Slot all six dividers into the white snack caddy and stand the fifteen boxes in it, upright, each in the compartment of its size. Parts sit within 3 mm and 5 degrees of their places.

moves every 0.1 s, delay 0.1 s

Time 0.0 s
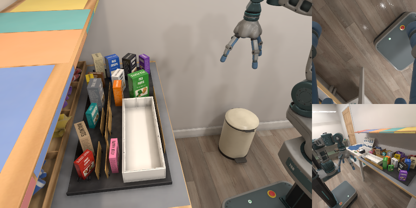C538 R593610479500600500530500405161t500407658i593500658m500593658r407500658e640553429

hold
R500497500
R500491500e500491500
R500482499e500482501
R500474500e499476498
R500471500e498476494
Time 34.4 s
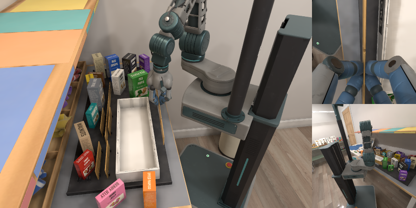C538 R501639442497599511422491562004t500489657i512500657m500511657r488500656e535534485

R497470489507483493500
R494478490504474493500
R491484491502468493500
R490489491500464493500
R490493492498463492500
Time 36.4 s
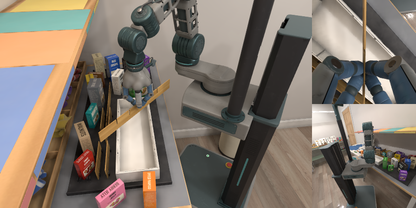C538 R480633422502600504525503403004t500489657i512500657m500511657r489500656e520537470

R488514486496463501500i480499488m501480488r518499489
R489514486496465502500i480499488m501480488r518499489
R490513487496469501500i480499488m501480488r518499489
R492510491497476501500i480499488m501480488r518499489
R495506494498484501500i480499488m501480488r518499489
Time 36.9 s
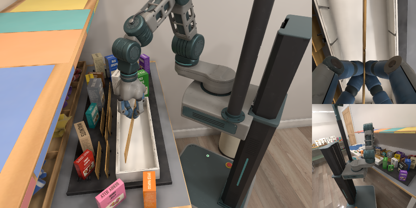C538 R474640415501600498574498433004t500489657i512500657m500511657r489500656e514540465

R498503497499492501500i480499488m501480488r518499489
Ri480498488m501480488r518498489
R500500500i480498488m501480488r518498489
Ri480498488m501480488r518498489
R500499500499500500500i480498488m501480488r518498489
Ri480498488m501480488r518498489
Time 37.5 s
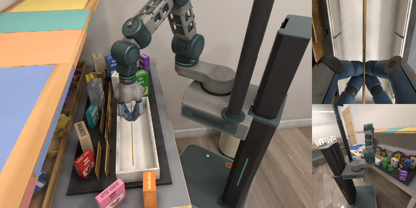C538 R473641414500600497579498438004t500489657i512500657m500511657r489500656e514540464

R500500501500500500500i480498488m501480488r518498489
R500501500501499499500i480498488m501480488r518498489
R500503500502499497500i480498488m501480488r518498489
R500504500502499496500i480498488m501480488r518498489
R500505500i480498488m501480488r518498489
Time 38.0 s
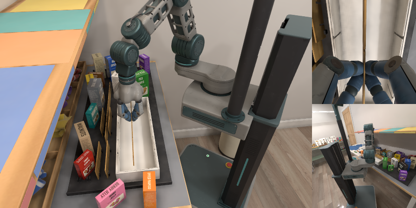C538 R473642415503600498579497439004t500489657i512500657m500511657r489500656e512541463

R500506501i480498488m501480488r518498489
R500507501i480498488m501480488r518498489
R500506500i480498488m501480488r518498489
R500505500i480498488m501480488r518498489
R500503501i480498488m501480488r518498489
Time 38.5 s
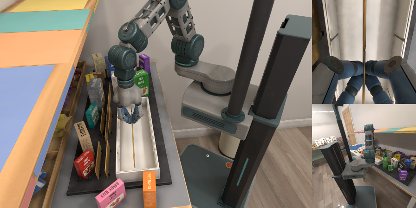C538 R473645415504600498579496439004t500489657i512500657m500511657r489500656e511542462

R500501503i480498488m501480488r518498489
R500501503i480498488m501480488r518498489
R500502501501500500500i480498488m501480488r518498489
R500503499502500500500i480498488m501480488r518498489
R500505499503500501500i480498488m501480488r518498489
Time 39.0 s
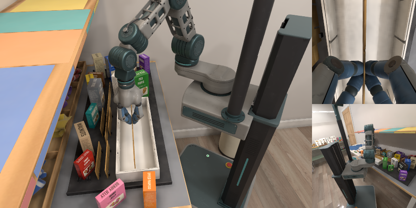C538 R473646415504600499579496439004t500489657i512500657m500511657r489500656e511542461

R500506499i480498488m501480488r518498489e499506496
R500507499i480498488m501480488r518498489
R500507500i480498488m501480488r518498489
R501506499i480498488m501480488r518498489
R500504499i480498488m501480488r518498489
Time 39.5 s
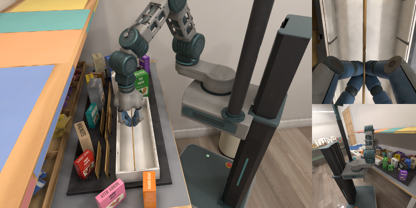C538 R473650415503600502579498439004t500489657i512500657m500511657r489500656e510544460

R500501500500500500500i480498488m501480488r518498489
Ri480498488m501480488r518498489
Ri480497488m501480488r518497489
Ri480497488m501480488r518497489
R500500500i480497488m501480488r518497489
R500506500i480497488m501480488r518497489
R501512500i480497488m501480488r518497489
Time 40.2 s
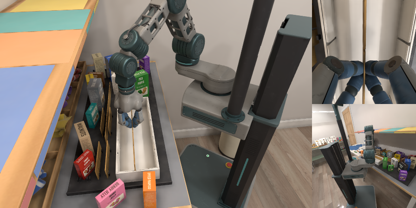C538 R473650415503600502579498439004t500489657i512500657m500511657r489500656e509545459

R501517500501500500500i480497488m501480488r518497489
R500518500i480497488m501480488r518497489
R500516500i480497488m501480488r518497489
R500512500i480497488m501480488r518497489
Ri480497488m501480488r518497489
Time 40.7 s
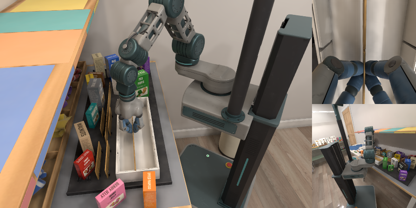C538 R473658415503600503579499439004t500489657i512500657m500511657r489500656e507547456

R500501500i480497488m501480488r518497489
Ri480497488m501480488r518497489
Ri480497488m501480488r518497489
Ri480497488m501480488r518497489
Rt500506497i489498495m501490495r510498495
Rt500499500i500500501m500500499r501500500
R500499500t500498500i502500500m500502500r498500500
R500498500t500496500i504500500m500504500r496500500
Rt500491500i509500499m500509500r491500500
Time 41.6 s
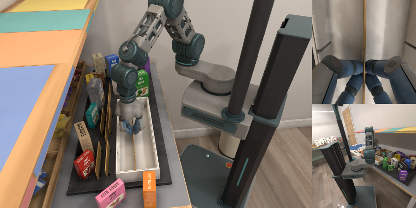C538 R473659415503600503579499439009t500486657i514500658m500514658r486500657e507548455

Rt500490500i510500499m500510500r489500500
Rt500493500i507500499m500507500r492500500
Rt500498500i503500500m500503500r497500500
hold
R500498500t500493500i507500500m500507500r494500500
R500492500t500481500i519500500m500519500r482500500
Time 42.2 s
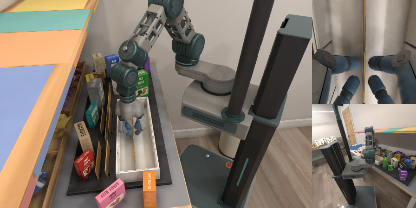C538 R473659415503600502579499439026t500478657i523500657m500523658r477500657e507548456

R499484501t500475500i530500500m500530500r470500500
R496476504499500501500t500471500i532500500m500532499r468500500
R492471509499501502500t500478500m500522499r477500500
R485470520499502503500t500487500i512500500
R477472530499502504500
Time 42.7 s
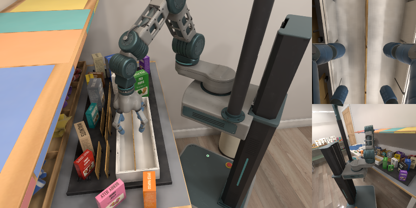C538 R472650416502600501579499439092t500445658i555500658m500556657r445500657e510544460

R472475538499503504500m500502500
R471478540499503505500
R470480541499503506500
R470482542499503507500
R469484542499503508500
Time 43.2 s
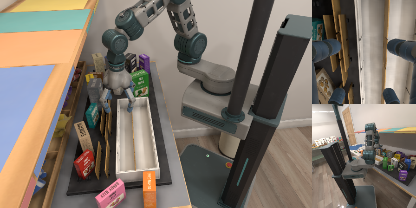C538 R456636437492600499576505435101t500440658i560500658m500560657r440500657e515539476

R468487542499502509500
R468492542500502509500
R467496542500502510500
R467499540500501510500
R469500537500501510500
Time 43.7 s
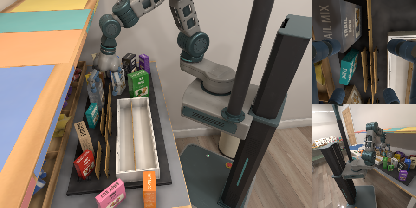C538 R439631459477597498572516432101t500440658i560500658m500560657r440500657e515539485

R476501528500501509500
R484501519501501507500
R492501509
hold
R499500500500500501500
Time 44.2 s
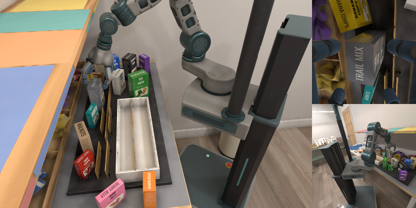C538 R429632470466594499569524432101t500440658i560500658m500560657r440500657e514540488

hold
hold
R497510500
R493520500
R492524500
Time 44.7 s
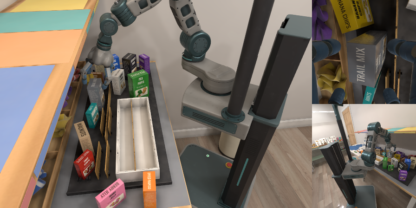C538 R429633470466594499569525432101t500440658i560500658m500560657r440500657e514540488

R493520499
R496511499
hold
R500500500
hold
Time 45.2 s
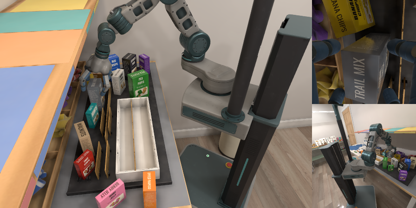C538 R426641470466594499569524432101t500440658i560500658m500560657r440500657e508543486

hold
Rt500505500i495500500m500495500r505500500
hold
Rt500505500m500495500r505500500
Rt500505500i495500500m500495500r505500500
Rt500505500i495500500m500495500r505500500
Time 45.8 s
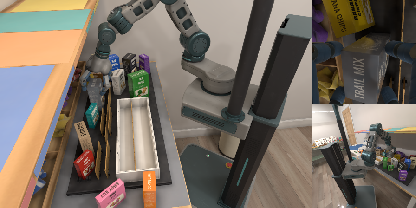C538 R426641470466594499569524432089t500447658i554500658m500554657r446500657e508543486

Rt500505500i495500500m500495500r505500500
Rt500500499i495500500m500495500r505500500
Rt500502500m500497500r503500500
Rt500508498i488500497m500488498r511500498
Rt500515497i480500495m500480496r520500496
Rt500516497i477500495m500477495r523500495
Rr520500495
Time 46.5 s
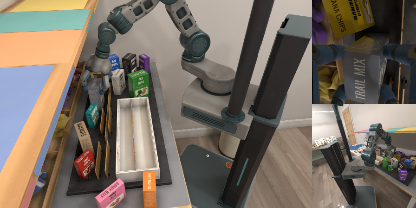C538 R426641470466594499569524432078t500453656i549500657m500550657r453500657e508543486

Rt500511498i479500495m500478495r518500496
hold
Rr517500496
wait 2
R501489499500499501500
R504478496501498501500
R512466489502497501500
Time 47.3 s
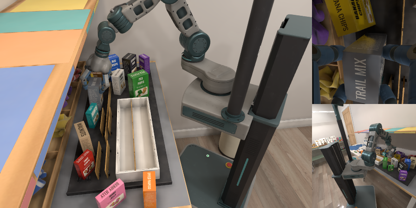C538 R427637469465594499570525433076t500453656i548500657m500548657r453500657e511542487

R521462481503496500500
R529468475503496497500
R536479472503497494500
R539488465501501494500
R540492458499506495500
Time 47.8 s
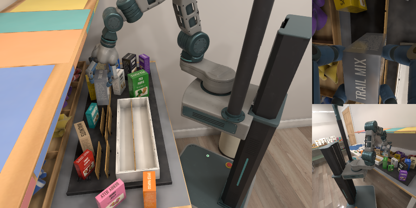C538 R442624456470595501574524437076t500453656i548500657m500548657r453500657e522536484

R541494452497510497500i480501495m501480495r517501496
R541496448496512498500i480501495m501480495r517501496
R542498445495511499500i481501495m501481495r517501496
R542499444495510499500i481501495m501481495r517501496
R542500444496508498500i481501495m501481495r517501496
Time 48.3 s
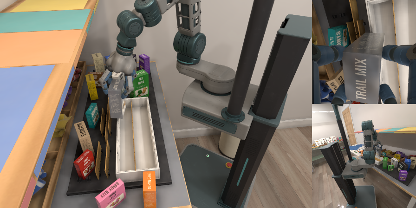C538 R463621429472596499561517422070t500454656i545500656m500543656r457500656e527534478

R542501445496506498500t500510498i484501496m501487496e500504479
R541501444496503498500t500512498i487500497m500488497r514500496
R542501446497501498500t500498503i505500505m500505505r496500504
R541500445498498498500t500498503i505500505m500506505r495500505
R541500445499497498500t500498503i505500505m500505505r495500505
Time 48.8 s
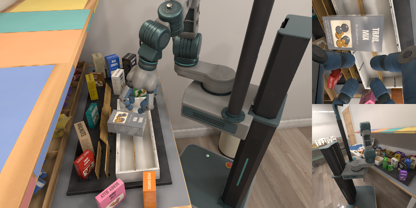C538 R482622403474597496556512418044t500466655i528500654m500529654r472500654e527536468

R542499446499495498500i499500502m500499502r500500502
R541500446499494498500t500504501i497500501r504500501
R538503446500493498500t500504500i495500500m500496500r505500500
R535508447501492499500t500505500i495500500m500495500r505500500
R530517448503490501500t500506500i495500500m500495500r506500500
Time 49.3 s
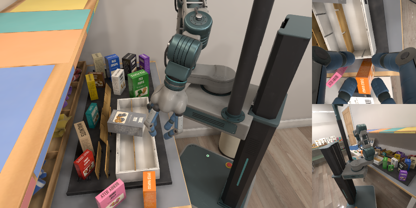C538 R505623372478597494565510425041t500469657i528500657m500529657r472500658e528540443

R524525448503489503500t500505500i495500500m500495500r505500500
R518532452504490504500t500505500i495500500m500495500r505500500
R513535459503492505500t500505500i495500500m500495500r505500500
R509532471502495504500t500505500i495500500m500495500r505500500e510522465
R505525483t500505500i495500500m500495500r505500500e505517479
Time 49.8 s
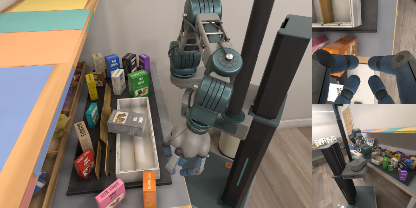C538 R514639349473596497575520437026t500477658i521500658m500522657r479500658e533550417

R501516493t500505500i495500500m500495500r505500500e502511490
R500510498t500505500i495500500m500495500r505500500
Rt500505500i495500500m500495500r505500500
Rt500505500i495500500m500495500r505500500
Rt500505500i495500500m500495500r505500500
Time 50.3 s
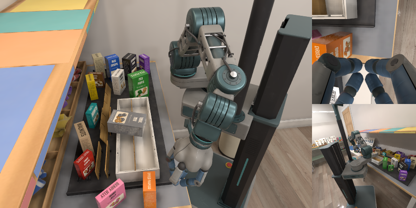C538 R515644347472596497575520437011t500485658i514500658m500515658r486500658e533553414

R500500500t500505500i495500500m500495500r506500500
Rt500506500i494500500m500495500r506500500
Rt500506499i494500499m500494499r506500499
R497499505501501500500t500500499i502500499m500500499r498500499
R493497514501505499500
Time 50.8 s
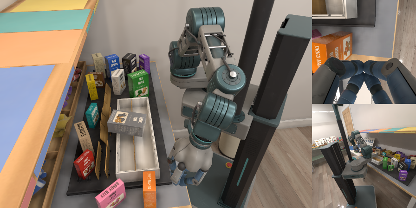C538 R515644347472596497575520437005t500488659i511500659m500512659r489500659e533553414

R487494527501511498500
R481491540502516496500t500500499
R476490549502520496500
R474490554501523497500
R474491558499526499500
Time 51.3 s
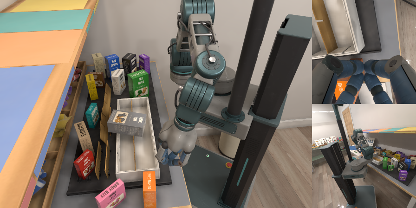C538 R506640366477597505558518420007t500487657i513500658m500513658r487500658e529549425

R475492559497527501500
R476493560495528503500
R477494559493529504500
R478496556492528505500
R481498550491525505500
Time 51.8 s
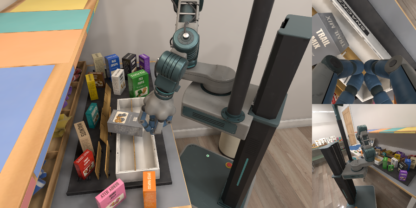C538 R492636399476597507507509401007t500487657i513500658m500513658r487500658e526540454

R486499540492520504500
R491499529494515503500
R494499517497509502500
R497499507499504501500
R499500501
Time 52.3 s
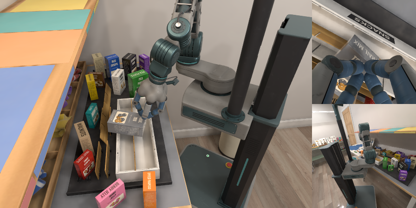C538 R487636413472596504483499402007t500487657i513500658m500513658r487500658e529537467

hold
hold
Rm500501500r499500500
Rt500489504i515500505m500512504r486500504
Rt500462508i548500508m500538508r456500508
Rt500442506i590500494m500558506r414500496
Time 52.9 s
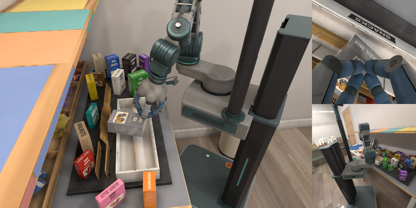C538 R487636412472596504483499402011t500485658i515500658m500515658r485500658e529537466

Rt500437498i594500479m500568497r410500483
Rt500456494i568500474m500551492r434500478
Rt500474493i535500479r467500482
Rr486500490
Ri506500494r491500493
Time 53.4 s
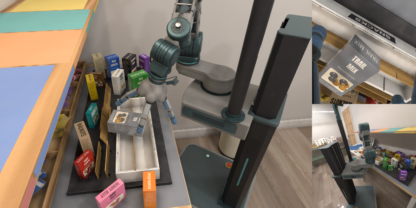C538 R487636412472596504483499401161t500409659i620500642m500591659r386500646e529537466

Rt500504499m500496499r491500493
Rt500511499m500489499
Rm500488500
Rt500510500m500489500
Rt500512500m500488500
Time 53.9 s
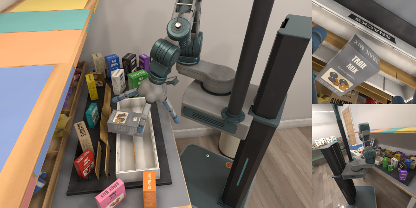C538 R487636412472596504483499401146t500418657i624500639m500582658r376500638e529537466

Rt500512500m500488500
Rt500511500m500489500
Rt500511500m500488500
Rt500512500m500488500
Rt500511500m500488500
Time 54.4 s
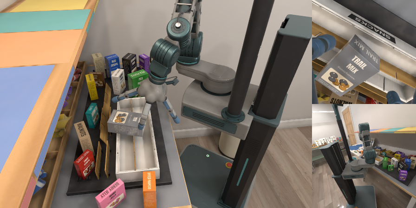C538 R487636412472596504483499401116t500433658i624500638m500568658r376500638e529537466

Rt500502500m500496500r501500501
Rt500507499i498500502m500488499r505500504
Rt500502500i500500499m500497500r501500500
Rt500509499i498500502m500488499r503500503
R500501500t500499500i501500499m500502500r497500498
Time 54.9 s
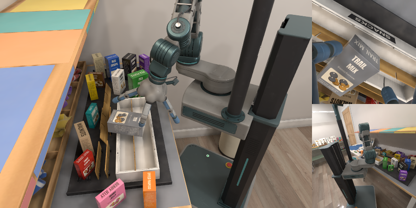C538 R487636412472596504483499401090t500445657i623500639m500554657r379500640e529537466

R498507502500499501500
R497515503500498501500
R496519504500498501500
R495519503
R494519502500499500500
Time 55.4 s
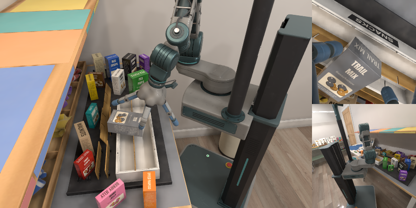C538 R486641413471596503485499401092t500444657i624500639m500555657r376500638e528538465

R494519501500499499500e496509492
R494518501
R495515501499500499500
R497509500
hold
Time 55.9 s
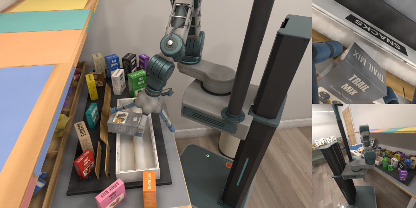C538 R483650414472596503486499401093t500444657i624500639m500556657r376500638e526542461

hold
hold
hold
Rt500505500m500495500
hold
Rt500505500m500495500
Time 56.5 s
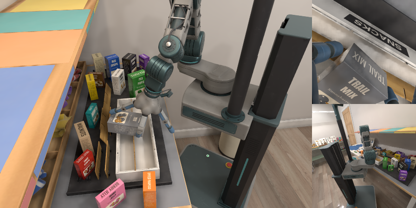C538 R483651414472596503486499401087t500447657i624500639m500553657r376500638e525542460

Rt500505500m500495500
Rt500505500m500495500
Rt500505500m500495500
Rt500501500m500498500
Rt500504499i499500501m500493499r502500501
Rt500507499i495500504m500488498r506500505
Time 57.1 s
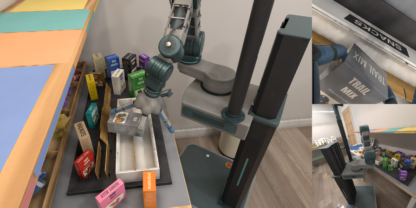C538 R483651414472596503486499401079t500451658i624500639m500549658r376500638e525542460

Ri493500506r507500506
Rt500508499i493500506m500488498r507500505
Ri493500505r507500505
Ri493500505r507500505
Ri493500505r507500505
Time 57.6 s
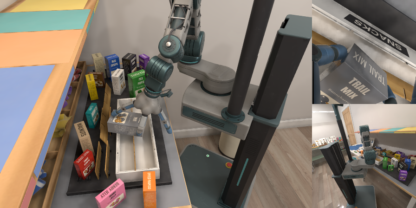C538 R483651414472596503486499401077t500452657i614500647m500548658r386500646e525542460

Ri493500505r507500505
Ri493500505r507500505
Ri493500504r507500505
R500499500i496500502r507500505
R500491500500500498500
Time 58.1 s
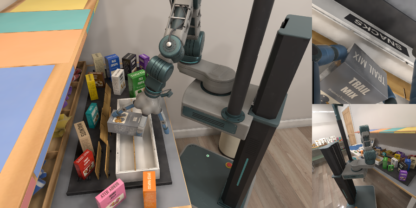C538 R483651414472596503486499401077t500452657i604500653m500548658r389500649e526542460

R500482500500500497500i497500501r507500505
R498476500500500497500i496500502m500488497r505500503
R497474500500501497500
R493474501500501497500i495500502r498500499
R490476502r500500499
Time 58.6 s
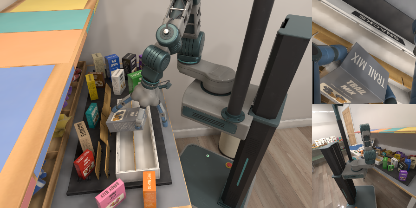C538 R482641414477597503485499401077t500452657i600500655m500548657r396500653e526540465

R486479502499500498500
R484480502499500498500r500500499
R481482503500500498500r504500502
R479484503500501498500r507500503
R478486503500501498500
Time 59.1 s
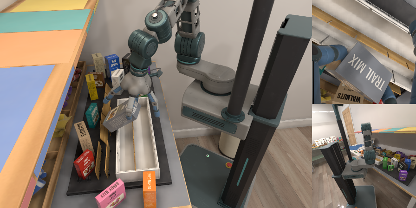C538 R473630415481598502485499401077t500452657i597500656m500548657r398500654e523538468

R478486503500500498500
R481484503500500498500
R484482502500500498500
R488481502500500498500
R492483501
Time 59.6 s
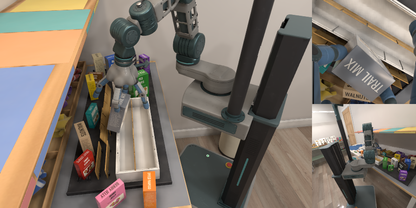C538 R464622417485599502485500401077t500452657i597500656m500548657r403500656e519539468

R496489500500500499500
hold
hold
hold
hold
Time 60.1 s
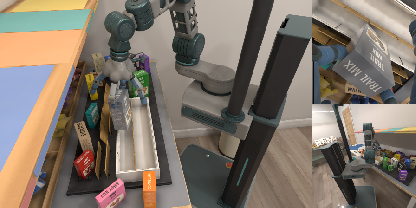C538 R463619417487599502485500401077t500452657i597500656m500548657r403500656e518539467

R508499492t500512497i502500499m500482496r498500500
R517499482500501500500t500515496m500477494
R523499474i501500500r499500500
R526499471499500499500m500476494r501500500
R527499471499499499500
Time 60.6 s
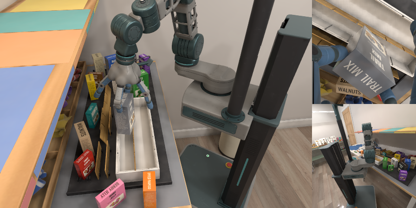C538 R470619409486599502484500401075t500453657i598500655m500548657r401500655e519538465

R527498471499499499500
R528499470499498499500
R527499470499498499500
R527499471499498499500
R528499471499497499500
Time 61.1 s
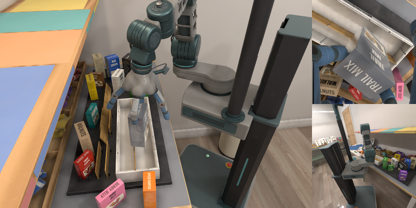C538 R484618394488599500486499401075t500453657i598500656m500548657r403500655e521539458

R528499471499497500500
R528499471499496500500
R527499470498496499500
R526500470498496499500e505509482
R526502470499495500500e506509479
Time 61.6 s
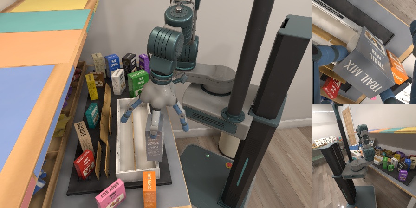C538 R498618378489599498492497400075t500453657i598500656m500548657r403500655e523540449

R525504470499495501500
R522508468499495501500
R518512467499494502500
R515517468500493503500
R512521469501493504500
